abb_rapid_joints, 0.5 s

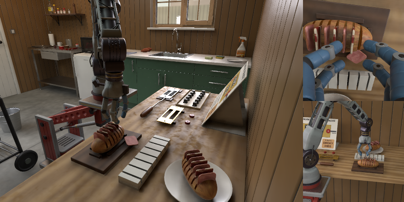R joints 45 22 113 -2 48 -141, 622 -341 124, -5 2 -100, -13 99 2, 32, tips 18 -25 146, 18 24 146, -18 24 146, -18 -23 146. Torso joints 405. Camera 1030 -850 446, -42 83 -37, 89 45 1
MoveAbsJ [44.6,22.1,112.8,-1.7,47.7,-141.0], vmax, fine, tool0;
g_MoveTo 32.2;
Set_thumb [18.4,-24.5,146.4];
Set_index [18.4,23.7,146.4];
Set_middle [-18.4,23.6,146.4];
Set_ring [-18.4,-23.3,146.4];
Set_torso [405.0];

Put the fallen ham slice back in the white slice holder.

MoveAbsJ [38.9,26.7,105.4,-5.2,55.7,-149.0], vmax, fine, tool0;
g_MoveTo 55.2;
Set_thumb [18.4,-35.4,146.4];
Set_index [18.4,34.7,146.4];
Set_middle [-18.4,34.6,146.4];
Set_ring [-18.4,-35.4,146.3];
